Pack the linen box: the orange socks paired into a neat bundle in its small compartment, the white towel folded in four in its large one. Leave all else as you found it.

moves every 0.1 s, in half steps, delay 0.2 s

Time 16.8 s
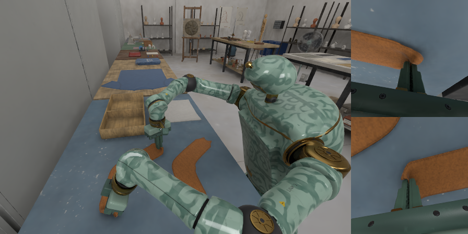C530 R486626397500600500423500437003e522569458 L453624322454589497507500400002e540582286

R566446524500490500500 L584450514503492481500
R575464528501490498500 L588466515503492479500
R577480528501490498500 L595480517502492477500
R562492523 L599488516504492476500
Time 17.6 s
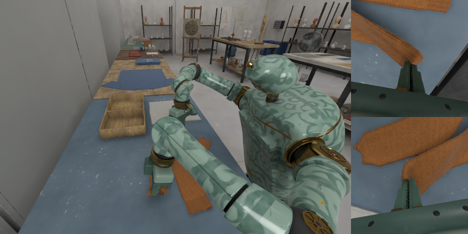C530 R512611406500600500431500428003e529559475 L491611328480598496520500402002e549569278

R582534512501492498500 L590530504504492483500
R575548504501494498500 L580546498504494484500
R565556498500496498500 L569556495503496487500
R554552492500496500500 L554550492501496489500
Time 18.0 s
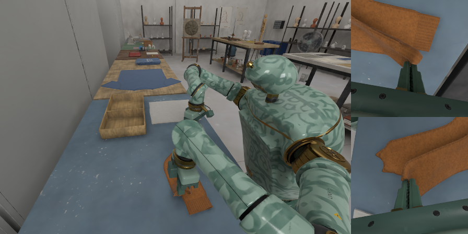C530 R528617409500600500435500424003e531561481 L510615329493600498525500403002e554571272

R540538494500496500500 L540538494502498493500
R522520496 L522520496
hold
L502500500
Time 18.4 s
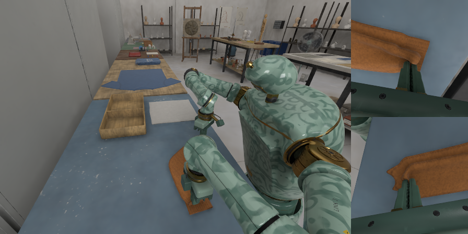C530 R538627408500600500437500422003e528567479 L520625328500600500527500404002e559577267

hold
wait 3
R508498506497500503524 L506496492502498501524
R516496514495500503540 L512496482506498500540
R519496518493500506540 L513496480507500502540
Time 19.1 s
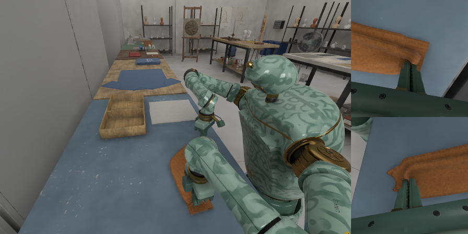C530 R539627408500600500437500422003e528567479 L521626328500600500527500404002e559578267

R516500514495500505540 L512498482507500502512
R511514510497500503540 L510514489504500501500
R504526501498500500506 L503528497502500500488
R494522491497500503500 L497522511504500501500
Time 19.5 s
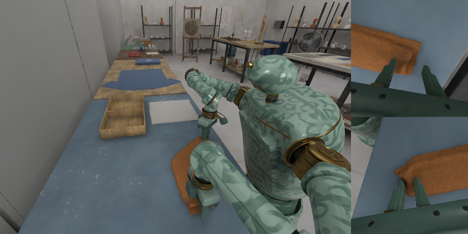C530 R542627410497600496437495422020e530568484 L523625324499600504527505404053e565579262

R485508483493500506480 L493506522509500504473
R482506478488500509500 L494502524514500505500
R484506479488500509490 L493502520516500504478
R487506483491500506490 L494500518
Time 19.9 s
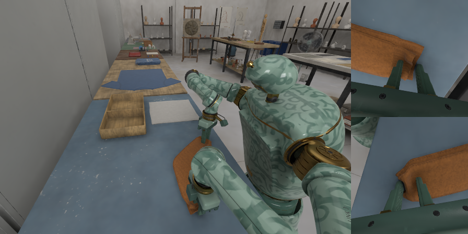C530 R541630409494600492438490422022e529570484 L523629326497600509527510404022e566582262

R491506488495500503493 L497502511504500501500
R494506491498500500493 L498502507
R494506491498500500494
hold
